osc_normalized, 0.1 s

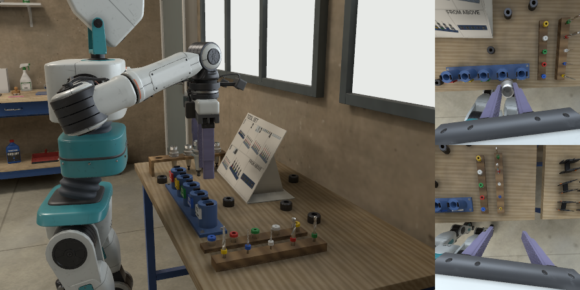R 349 -411 290, 0 0 -100, 0 -100 0, 80. L 370 -55 260, -1 1 -100, 28 -96 -1, 31. Base. Camera 235 -1360 580, 14 96 -24, 99 -15 -1

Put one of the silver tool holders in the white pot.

[0.000, 0.000, 0.000, 0.000, 0.000, 0.000, -0.26, 0.028, -0.125, -0.039, 0.000, 0.000, 0.000, 1.00, 0.000, 0.000, 0.000]
